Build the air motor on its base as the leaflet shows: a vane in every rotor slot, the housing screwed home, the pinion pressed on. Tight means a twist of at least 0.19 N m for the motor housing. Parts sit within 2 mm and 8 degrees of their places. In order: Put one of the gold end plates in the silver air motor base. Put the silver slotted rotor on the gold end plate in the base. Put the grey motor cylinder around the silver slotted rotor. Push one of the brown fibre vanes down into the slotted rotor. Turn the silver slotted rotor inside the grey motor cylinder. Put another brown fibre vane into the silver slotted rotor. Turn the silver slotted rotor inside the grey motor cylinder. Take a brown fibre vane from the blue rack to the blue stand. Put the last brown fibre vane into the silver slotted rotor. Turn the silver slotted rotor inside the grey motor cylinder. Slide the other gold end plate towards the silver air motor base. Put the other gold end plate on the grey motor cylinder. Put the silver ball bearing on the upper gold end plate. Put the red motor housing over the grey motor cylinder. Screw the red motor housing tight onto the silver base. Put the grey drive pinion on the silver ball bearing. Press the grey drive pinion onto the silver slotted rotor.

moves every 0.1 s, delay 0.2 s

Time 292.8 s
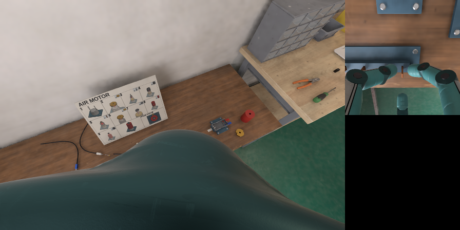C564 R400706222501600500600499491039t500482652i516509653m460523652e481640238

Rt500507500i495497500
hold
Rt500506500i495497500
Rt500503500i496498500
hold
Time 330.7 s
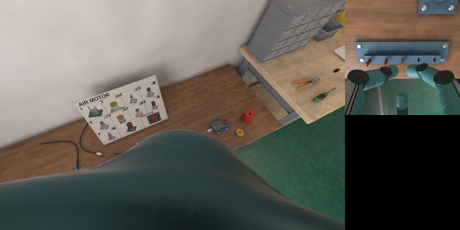C564 R386699215501600500600499491035t500484652i514508652m460523653e466633233

R500509500
R499508500
R500508500
R500506500
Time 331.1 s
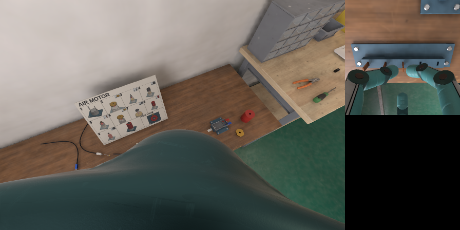C564 R386703215500600500600500491035t500484652i514508652m460523653e465633233

hold
R500501500
hold
hold
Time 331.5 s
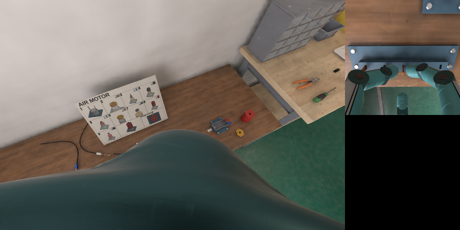C564 R386705215500600500600500491035t500484652i514508652m460523653e464633233

R500500501
R501500501
hold
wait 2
Rt500506501i495497500
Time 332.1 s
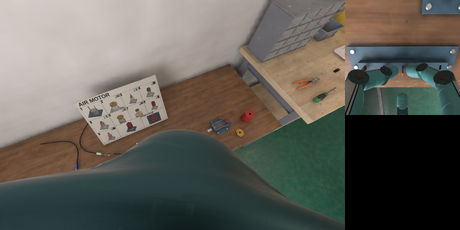C564 R386705215500600500600500491035t500484652i514508652m460523653e465633233

hold
Rt500505500
hold
hold
hold
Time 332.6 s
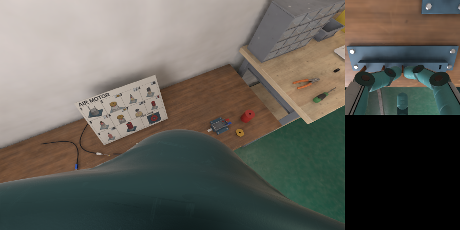C564 R386705215500600500600500491028t500490653i509505653m460523653e465633233

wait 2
Ri499499499
Rt500500499
Ri498499499
hold
R500499500
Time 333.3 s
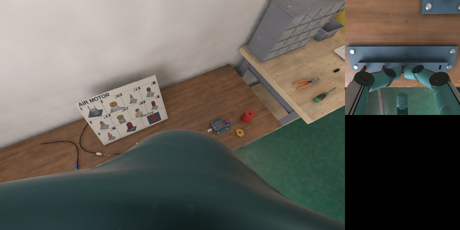C564 R386705215500600500600500491028t500490652i509505652m460523653e465633233

R500496501t500500501
R500493501i500500501
R501487501t500502501i501500501
R501482501
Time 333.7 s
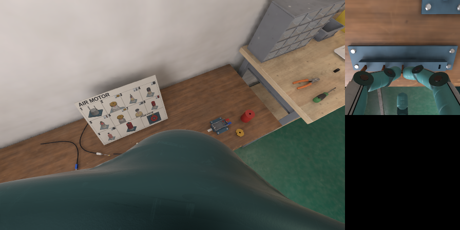C564 R386704215500600500600500491028t500489653i508505652m460523653e465633233

R501475501
R503471504500502499500t500501499
R508472511500509499500t500500498i500500499
R513476519500515500500t500500497i499500498
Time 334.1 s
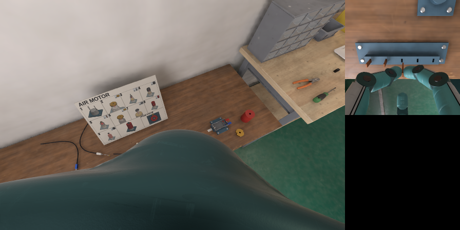C564 R386696216500600500600500491028t500490654i509505653m460523653e466634233

R516478523500519500500t500499497
R516479523500519500500
R515480523500519499500t500499501i499499500
R515481524500519499500t500502501
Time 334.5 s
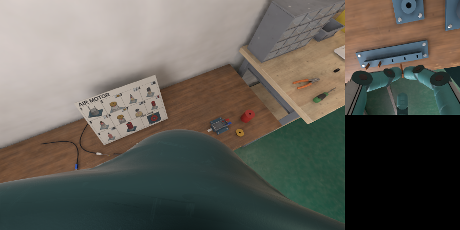C564 R391686223500600500595500470028t500489650i509505652m460523653e471636236

R515483524501520499500t500501502i500500501
R516487524501520499500
R516491523500519499500t500500502i500500501
R516493523500519500500
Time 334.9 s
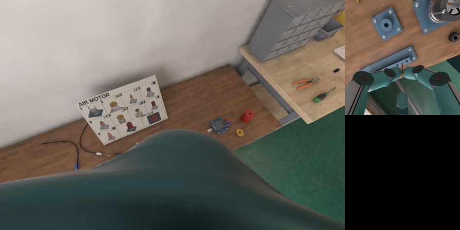C564 R398678233500600500583500445028t500490652i509505652m460523653e474638238

R516494524501519500500t500501500
R516494524501519499500t500500499
R515494524500519499500t500500499i500500499
R516495523500519499500
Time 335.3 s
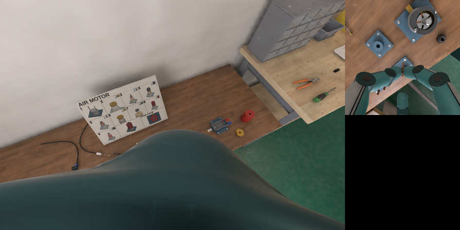C564 R404675242500600500566500424028t500490653i509505653m460523653e477639240

R517496521500519500500
R519497519501519500500
R522499516501519499500
R524501513500519499500
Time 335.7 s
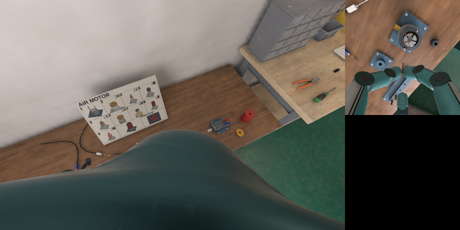C564 R411673252499600499542499409028t500490653i509505652m460523653e480640243

R524504511500519499500
R520506510500518500500
R511511506500516500500
R503515502500514499500
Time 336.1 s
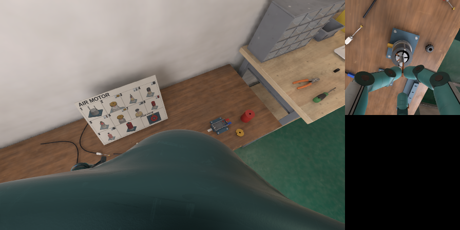C564 R421674257500600499517500401028t500490653i509505652m460523653e484641244

R498515499500512499500
R497513499500509500500
R498509499500506500500
R500505499500504500500
